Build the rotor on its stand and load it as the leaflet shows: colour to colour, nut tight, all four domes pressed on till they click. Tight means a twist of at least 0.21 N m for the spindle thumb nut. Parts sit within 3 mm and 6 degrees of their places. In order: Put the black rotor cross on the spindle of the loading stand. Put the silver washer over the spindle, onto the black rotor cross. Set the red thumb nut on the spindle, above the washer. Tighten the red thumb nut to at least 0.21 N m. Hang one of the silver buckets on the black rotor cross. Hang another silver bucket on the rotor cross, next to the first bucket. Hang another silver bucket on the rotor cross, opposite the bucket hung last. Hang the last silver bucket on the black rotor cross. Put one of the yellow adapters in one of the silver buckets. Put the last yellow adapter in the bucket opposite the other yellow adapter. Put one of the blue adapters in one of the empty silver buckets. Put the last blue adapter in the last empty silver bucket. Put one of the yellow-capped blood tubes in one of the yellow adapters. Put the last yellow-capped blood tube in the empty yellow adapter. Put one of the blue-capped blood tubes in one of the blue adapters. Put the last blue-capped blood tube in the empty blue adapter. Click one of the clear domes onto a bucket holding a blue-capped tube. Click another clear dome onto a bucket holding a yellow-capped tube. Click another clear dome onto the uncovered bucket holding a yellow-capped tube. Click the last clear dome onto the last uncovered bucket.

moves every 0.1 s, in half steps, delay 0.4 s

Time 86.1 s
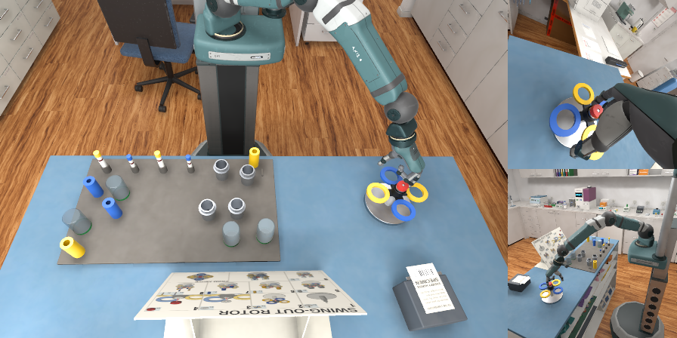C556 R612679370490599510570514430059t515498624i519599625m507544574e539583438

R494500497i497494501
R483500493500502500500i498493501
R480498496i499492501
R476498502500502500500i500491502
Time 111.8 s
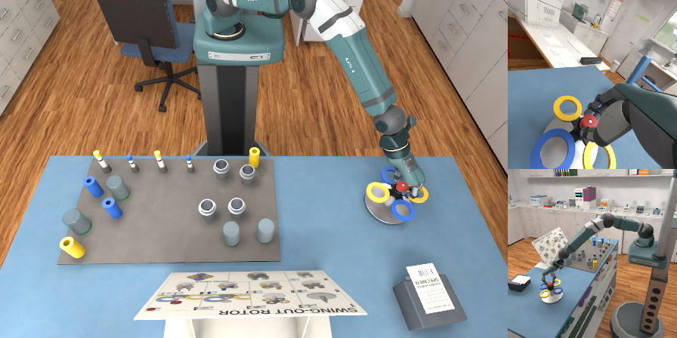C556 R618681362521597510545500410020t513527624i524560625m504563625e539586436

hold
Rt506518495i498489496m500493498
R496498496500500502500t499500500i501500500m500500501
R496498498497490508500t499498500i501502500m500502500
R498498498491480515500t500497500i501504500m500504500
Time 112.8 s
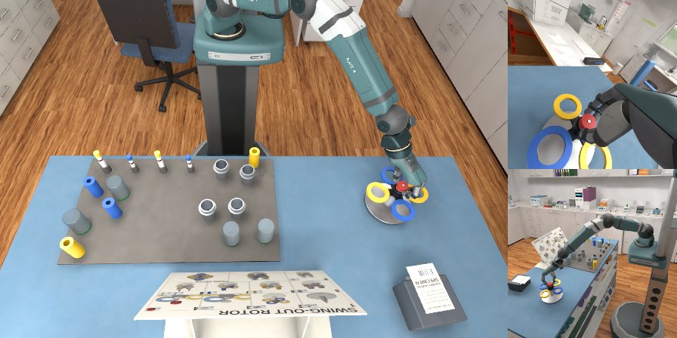C556 R617681362514599508552500414026t513524624i525564625m504565625e539587436

R502500504485472513500i499499500
R502500504483470514500
R503500506483470514500
R501500506483472512500
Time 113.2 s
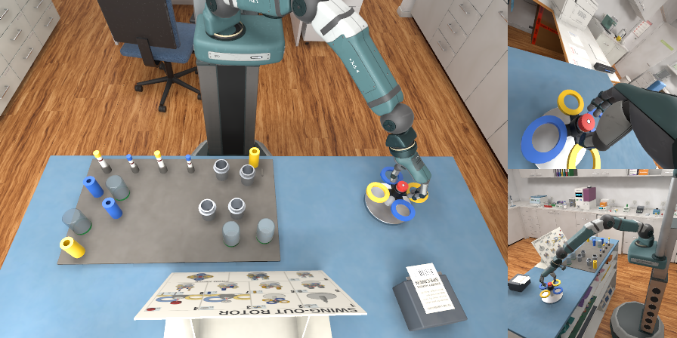C556 R617681362500600500569500428047t514515624i522577625m504576625e540588436

R500500504481472510500
R500500504479472510500
R498500504481474508500
R500500502488486505500
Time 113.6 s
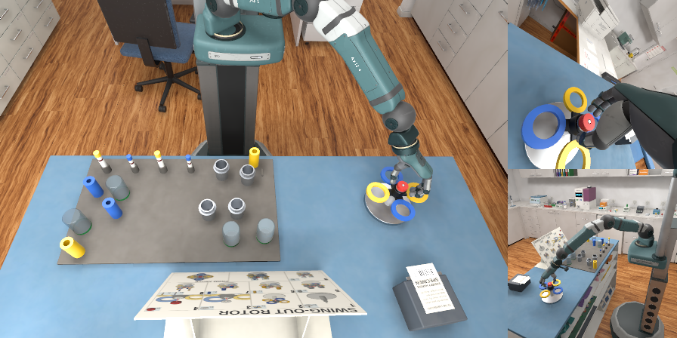C556 R618681362491599487584500445045t515517624i521576625m504576625e541588437

hold
hold
R498500500500500500500
hold
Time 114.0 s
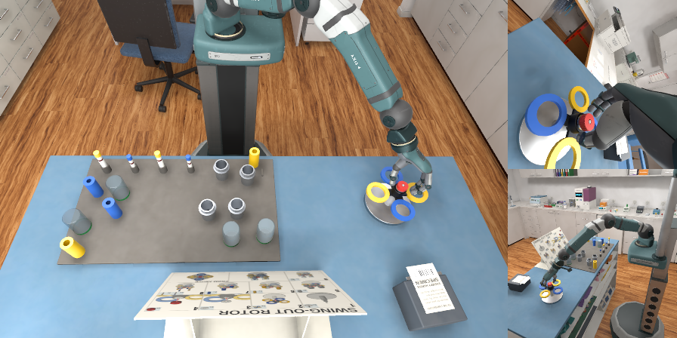C556 R617681362488595470593500463045t515517624i521576625m504576625e541586439

hold
hold
hold
R502500502
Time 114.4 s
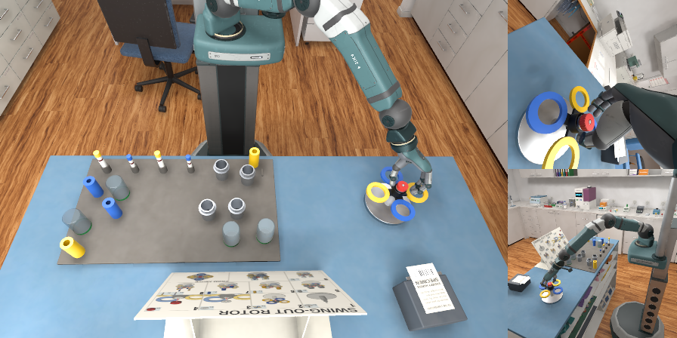C556 R617681362488594469594500465045t515517624i521576625m504576625e541586439

hold
R502500502
hold
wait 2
Rt500504500i500496500m500495500
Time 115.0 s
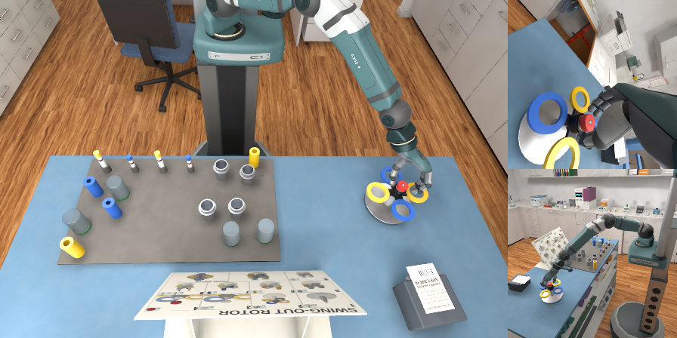C556 R618681362488594469594500465045t515517624i521576625m504576625e541586439

hold
Rt500504500i500496500m500495500
Rt500503500i500496500m500495500
Rt500503500i500496500m500495500
Rt500503500i500496500m500495500
Rt500503500i500496500m500495500
Rt500503500i500496500m500495500
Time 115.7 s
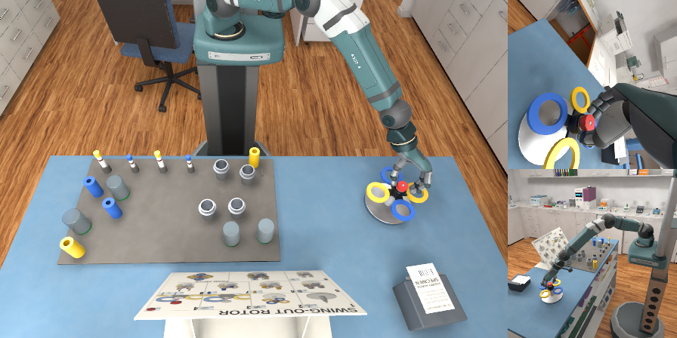C556 R618681363488594469594500465037t515521624i521572625m504571625e541586439

Rt500499500i500496500m500495500
Ri500496500m500495500
R500498498504506498500i500498500m500500499
R498498498514516495500t501516497i499492498m501495498
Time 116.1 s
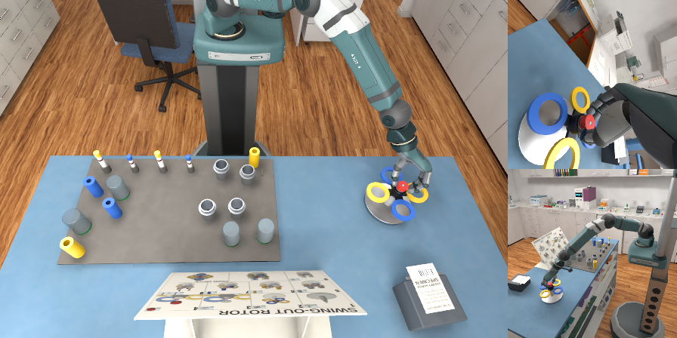C556 R618681363488594469594500465028t515523624i521567625m504565625e541586439

R498498496519526492500t503531490i499483493m501490495
R498498496521528490500t504534487i499479491m501487494
R497498494519528488500t504529490i499482493m500489495
R497498494517530488500t506532487i499481492m500487494
